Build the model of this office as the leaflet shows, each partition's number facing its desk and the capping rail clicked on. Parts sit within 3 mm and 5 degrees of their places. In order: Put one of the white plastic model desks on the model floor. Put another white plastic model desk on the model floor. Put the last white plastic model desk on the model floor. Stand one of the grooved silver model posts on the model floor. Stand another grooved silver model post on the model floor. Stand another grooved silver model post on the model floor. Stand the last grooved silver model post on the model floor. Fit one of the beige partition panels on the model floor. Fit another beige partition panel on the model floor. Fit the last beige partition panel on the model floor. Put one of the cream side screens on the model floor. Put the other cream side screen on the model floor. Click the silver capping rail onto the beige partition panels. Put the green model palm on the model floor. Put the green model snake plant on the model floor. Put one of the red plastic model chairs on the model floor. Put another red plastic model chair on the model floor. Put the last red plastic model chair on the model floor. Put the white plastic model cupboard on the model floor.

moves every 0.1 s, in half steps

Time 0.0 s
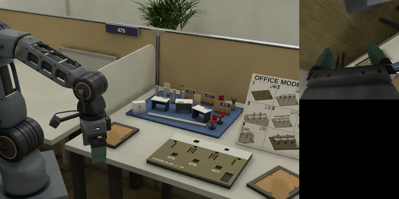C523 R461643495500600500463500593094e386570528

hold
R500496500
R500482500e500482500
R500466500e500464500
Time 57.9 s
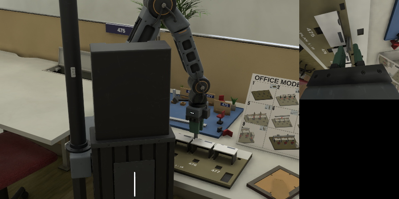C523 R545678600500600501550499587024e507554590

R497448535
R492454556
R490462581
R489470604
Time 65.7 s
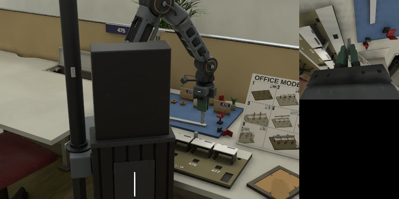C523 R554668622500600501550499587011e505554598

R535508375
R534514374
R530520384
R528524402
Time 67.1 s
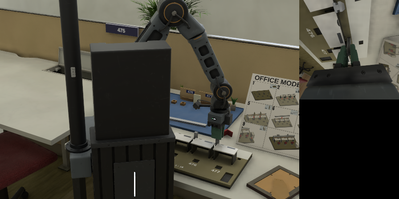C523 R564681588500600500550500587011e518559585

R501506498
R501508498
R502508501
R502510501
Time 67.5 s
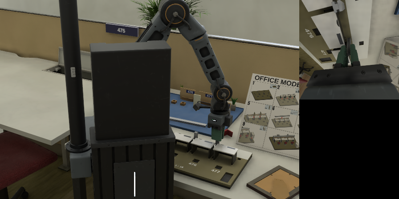C523 R564682588500600500550500587011e519560585

R500510500
R500510500
R500510500
hold
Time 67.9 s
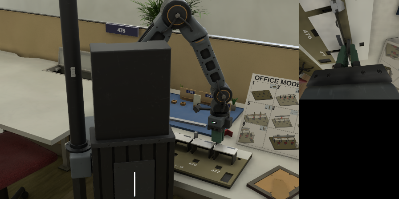C523 R564684588500600500550500587011e521561585

hold
R500500500
hold
hold
hold
R500500500500500500515
R500500500500500500513
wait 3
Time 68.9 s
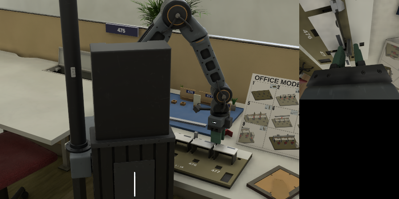C523 R564684588500600500550500587024e521561585

R500490500
R498478499
R496460507
R492446516
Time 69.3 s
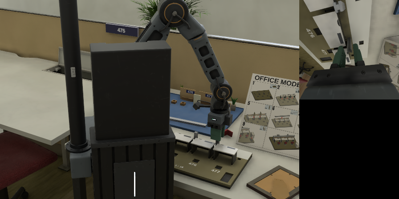C523 R564680588500600500550500587024e517559585

R485446537
R477454558
R466466583
R460476602
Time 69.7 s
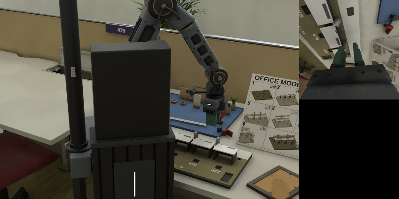C523 R559670600501600500550500587024e507554589

R458484613
R461490618
R463492618
R463494618
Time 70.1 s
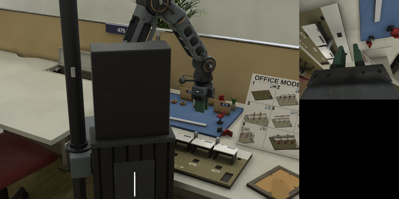C523 R551667624501600499550500587024e502553597

R462498620
R461502624
R460502626
R460500628
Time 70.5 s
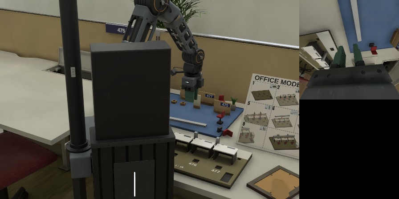C523 R542667649501600499550500587024e501555608

R460500628
R460502626
R460500621
R459496617
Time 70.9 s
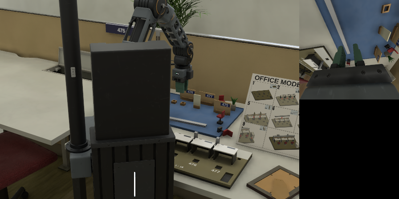C523 R534666675501600499550500587024e499561620

R459496617
R463502618
R466510620
R469516618
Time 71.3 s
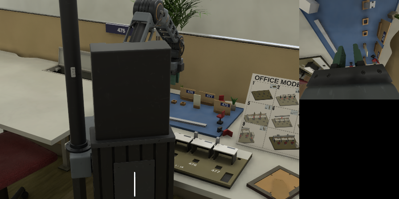C523 R526666699500600499550500587024e497570634

R471524606
R472530592
R479536569
R487540552
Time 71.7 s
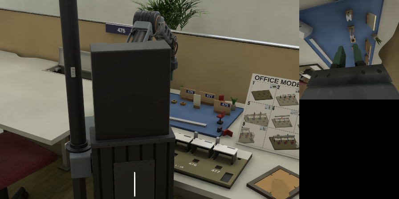C523 R520672718500600499550500587024e496584646

R494540530
R499534510
R500520500
hold
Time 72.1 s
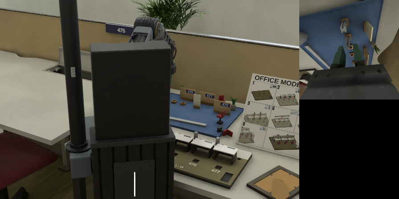C523 R519678722500600500550500587024e496591649

hold
hold
R499506497
R497514495
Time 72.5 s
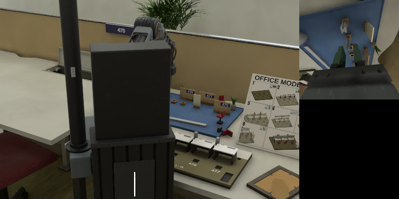C523 R519680722500600500550500587024e496591649

R499522496
R501526498
R501522498
R500512500
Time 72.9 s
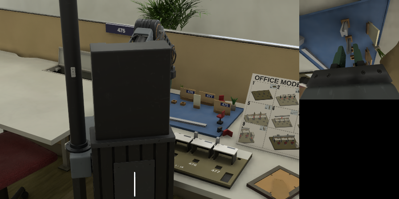C523 R519684721500600500550500587024e496592650

R500506500
R500502500
hold
hold
R500500500500500500476
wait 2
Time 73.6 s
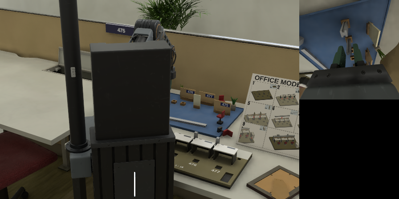C523 R519684721500600500550500587024e497593650

hold
hold
hold
hold
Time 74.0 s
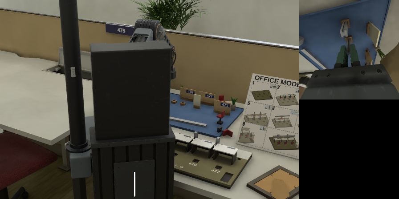C523 R519684721500600500550500587011e497593650

hold
R500498500
R500494500
R500490500
R498486499
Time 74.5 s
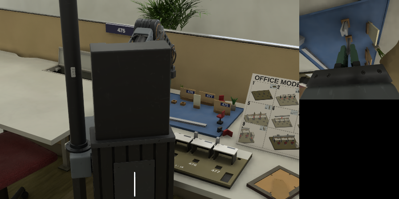C523 R519683721500600500550500587011e496592650

R498484499
R500480500
R500484500
R500492500
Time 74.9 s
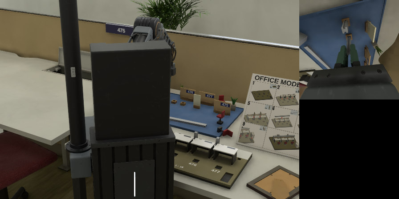C523 R518680721500600500550500587011e496590649

hold
hold
R501484496
R506468487
R511458466
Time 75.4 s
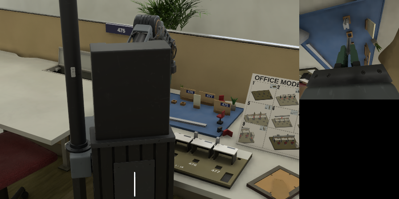C523 R519676719500600500550500587011e496588648

R518458445
R533458420
R544464401
R553474387
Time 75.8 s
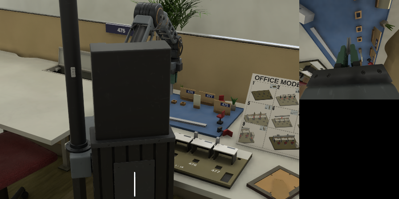C523 R527668702500600501550499587011e498574637

R554486383
R555498379
R554504375
R558504372
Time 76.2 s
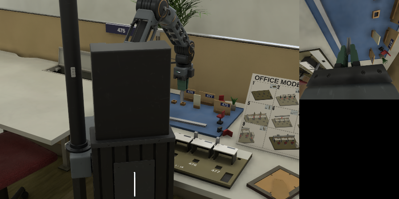C523 R538667676500600501550499587011e501564623

R557502374
R556502375
R555502379
R556502382
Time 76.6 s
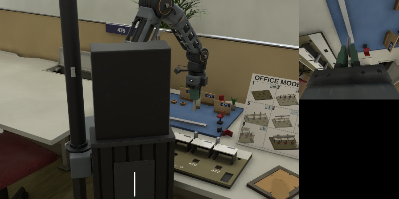C523 R550668650500600501550499587011e505558611

R558502384
R556500384
R556496384
R557496380
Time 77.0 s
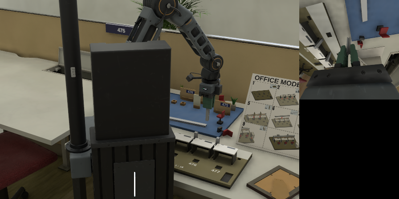C523 R561667626500600501550499587011e508556600

R558498378
R557504380
R559510379
R561516381
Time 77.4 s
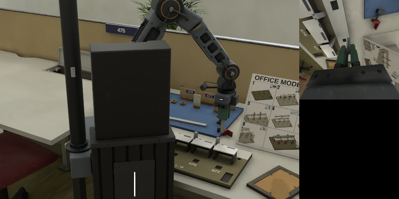C523 R573668601500600501550499587011e514557591

R557518386
R548524400
R539530416
R528540434
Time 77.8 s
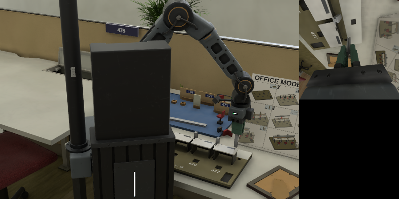C523 R582674582500600500550500587011e522562583

R520542452
R511538474
R503530491
R500516500
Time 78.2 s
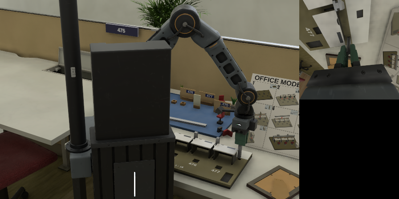C523 R584681577500600500550500587011e528567580

R500506500
hold
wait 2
R500498500
R501498498
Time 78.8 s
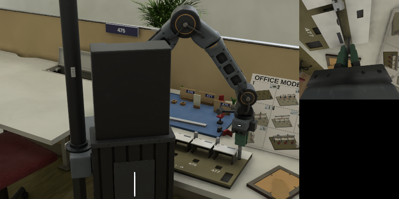C523 R584681577500600500550500587011e528567579

R501502498
R500508500
R497512501
R497510501
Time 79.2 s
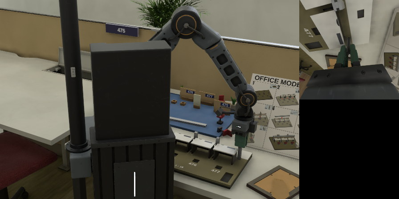C523 R584683577501600500550500587011e529568579

R497510501
R498512499
hold
hold
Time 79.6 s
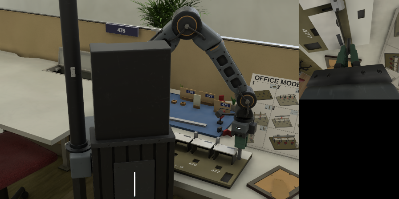C523 R584684577501600500550500587011e530569579

R500500500500500500500
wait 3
R500500500500500500514
R500500500500500500513
hold
hold
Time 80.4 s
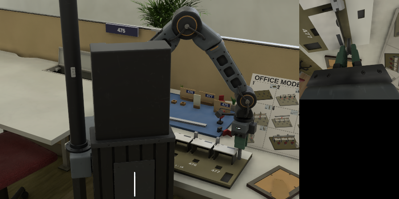C523 R584684577501600500550500587020e529569579

hold
hold
R500496500
R501484498
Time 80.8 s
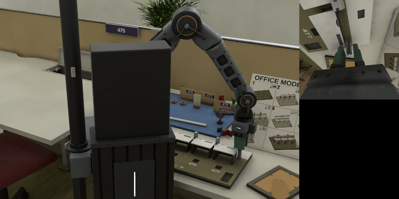C523 R584683577501600500550500587024e529568579

R501470498499500502500
R496452507
R489442522500498500500
R475442542499494497500
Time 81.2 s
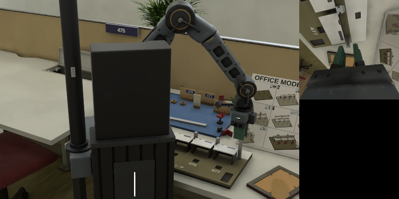C523 R582673579501600500549500587024e524564580

R464450564499490497500
R453462583498486499500
R446472598498482499500
R447482609499478497500
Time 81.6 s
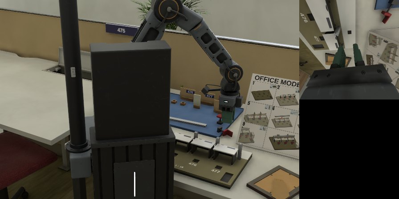C523 R572666597502600498539501592024e513557587

R447492613499476496500
R445498614499472496500
R442502616499468496500
R444502616501464496500
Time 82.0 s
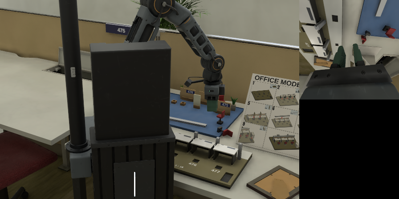C523 R561665621507600498519501598024e505554595

R447502615502460494500
R446500617500456494500
R445498621501454492500
R449500622503450492500
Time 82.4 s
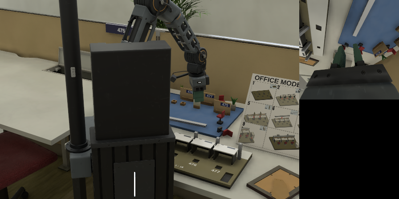C523 R549665646512599501488501599024e500554604

R449500622503448492500
R446498617503448492500
R442496616505448491500
R442498609506452494500
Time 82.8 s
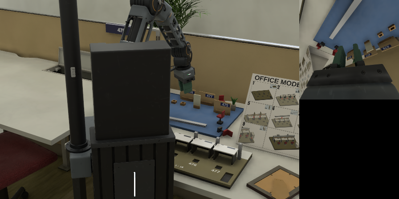C523 R538664670517598508453501588024e497556613

R444500610506454494500
R443500614506458496500
R442500616506462496500
R442500618506466496500
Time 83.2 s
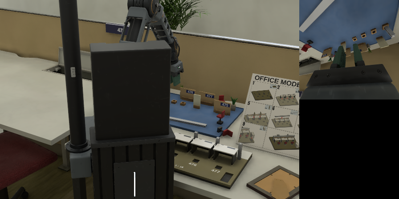C523 R526664693517597516430501571024e493561623

R441502620505470497500
R439508619505474497500
R442516611503478497500
R448526599503480499500
